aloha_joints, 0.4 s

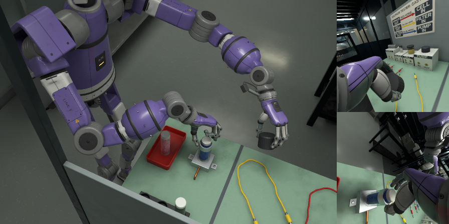R joints 51 17 -54 98 26 -68 -9, 501 29 154, 32 -18 -93, 50 86 1, 54, tips 15 12 124, 24 81 126, 6 81 125, -10 40 65. L joints 81 26 -76 45 107 -33 -17, 686 120 205, 10 -41 -91, -92 31 -25, 52, tips 15 -15 124, 21 -81 126, 4 -82 126, -12 -76 122. Torso joints 523. Base. Camera 771 -612 1137, -36 53 -77, 82 58 1
[1.422, 0.454, -1.320, 0.778, 1.871, -0.570, -0.295, 0.54, 0.015, -0.015, 0.124, 0.021, -0.081, 0.126, 0.004, -0.082, 0.126, -0.012, -0.076, 0.122, 0.895, 0.289, -0.934, 1.702, 0.455, -1.189, -0.157, 0.56, 0.015, 0.012, 0.124, 0.024, 0.081, 0.126, 0.006, 0.081, 0.125, -0.010, 0.040, 0.065, 0.523, 0.000, 0.000, 0.000]

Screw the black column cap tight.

[1.421, 0.457, -1.322, 0.785, 1.868, -0.568, -0.290, 0.38, 0.018, -0.047, 0.116, 0.020, -0.060, 0.122, 0.004, -0.070, 0.123, -0.012, -0.075, 0.122, 0.950, 0.346, -0.894, 1.821, 0.506, -1.313, -0.102, 0.56, 0.015, 0.012, 0.124, 0.024, 0.081, 0.126, 0.006, 0.080, 0.125, -0.010, 0.040, 0.066, 0.523, 0.000, 0.000, 0.000]
